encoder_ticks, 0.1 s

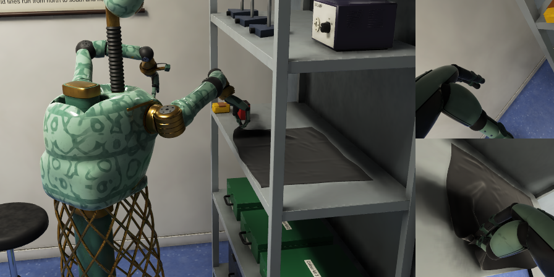R joints 105 3 65 45 86 102 -64, 507 -156 43, -1 1 -100, 16 -99 -1, 0, tips 13 40 100, 18 48 105, 2 45 103. L joints 139 37 51 101 88 77 -90, 458 212 117, 0 0 -100, -82 -57 0, 81, tips 13 10 103, 18 -89 104, 3 -89 105. Torso joints 663. Camera -1054 -1148 665, 76 55 -34, 59 -81 -1
3246,2080,2784,2560,3023,3206,1324,0,13,40,100,18,48,105,2,45,103,3631,2466,2629,3196,3053,2926,1026,81,13,10,103,18,-89,104,3,-89,105,663

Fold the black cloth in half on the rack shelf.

3248,2083,2784,2564,3024,3209,1324,0,19,68,82,16,22,91,4,35,98,3630,2466,2629,3194,3052,2925,1025,81,13,10,103,18,-89,104,3,-89,105,663
